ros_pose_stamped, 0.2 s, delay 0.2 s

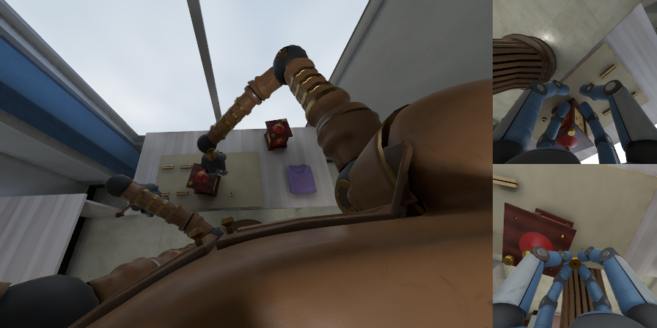R 505 -1 981, 0 0 -100, -80 -60 0, 21, tips 0 -20 177, 21 0 178, 0 20 177, -20 0 178. L 431 340 997, 0 0 -100, 29 96 0, 36, tips 0 27 178, 28 0 179, 0 -28 179, -27 0 179. Camera 95 -22 1848, 41 -15 -90, -35 -94 0
right_pose: {position: {x: 0.5055, y: -0.0006, z: 0.9813}, orientation: {x: 0.895, y: -0.446, z: 0.000, w: 0.001}}
right_gripper: {position: 0.0208}
right_thumb: {thumb_x: 0.0000, thumb_y: -0.0201, thumb_z: 0.1767}
right_index: {index_x: 0.0207, index_y: -0.0002, index_z: 0.1777}
right_middle: {middle_x: 0.0005, middle_y: 0.0203, middle_z: 0.1775}
right_ring: {ring_x: -0.0197, ring_y: -0.0001, ring_z: 0.1777}
left_pose: {position: {x: 0.4314, y: 0.3397, z: 0.9966}, orientation: {x: 0.149, y: 0.989, z: -0.002, w: 0.001}}
left_gripper: {position: 0.0356}
left_thumb: {thumb_x: 0.0000, thumb_y: 0.0271, thumb_z: 0.1783}
left_index: {index_x: 0.0278, index_y: -0.0003, index_z: 0.1786}
left_middle: {middle_x: 0.0000, middle_y: -0.0281, middle_z: 0.1790}
left_ring: {ring_x: -0.0274, ring_y: 0.0002, ring_z: 0.1786}

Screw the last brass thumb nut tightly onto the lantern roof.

right_pose: {position: {x: 0.5351, y: 0.0164, z: 0.9801}, orientation: {x: 0.946, y: -0.324, z: 0.000, w: 0.000}}
right_gripper: {position: 0.0062}
right_thumb: {thumb_x: 0.0000, thumb_y: -0.0105, thumb_z: 0.1713}
right_index: {index_x: 0.0067, index_y: 0.0008, index_z: 0.1697}
right_middle: {middle_x: 0.0002, middle_y: 0.0079, middle_z: 0.1711}
right_ring: {ring_x: -0.0057, ring_y: -0.0021, ring_z: 0.1697}
left_pose: {position: {x: 0.4314, y: 0.3398, z: 0.9966}, orientation: {x: 0.149, y: 0.989, z: -0.002, w: 0.001}}
left_gripper: {position: 0.0352}
left_index: {index_x: 0.0278, index_y: -0.0005, index_z: 0.1786}
left_middle: {middle_x: 0.0000, middle_y: -0.0282, middle_z: 0.1790}
left_ring: {ring_x: -0.0270, ring_y: 0.0000, ring_z: 0.1786}
